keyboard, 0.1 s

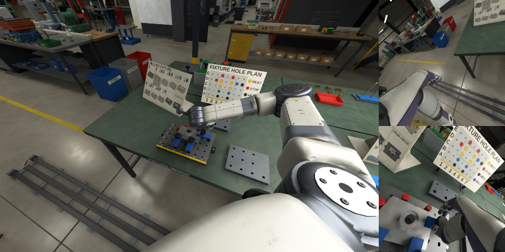R 73 539 472, -1 100 0, 53 0 85, 31, tips 24 28 123, 24 73 126, 7 74 125, -10 41 63, -22 39 58. L -579 278 24, 0 100 0, 47 0 -88, 96, tips 15 12 123, 21 -106 124, 4 -106 125, -13 -107 122, -28 -104 102. Base. Head -28 47. Camera 1492, 0 73 69, 100 0 0

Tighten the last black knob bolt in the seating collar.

R> z27 thumb -6 1 0 middle 0 -2 0
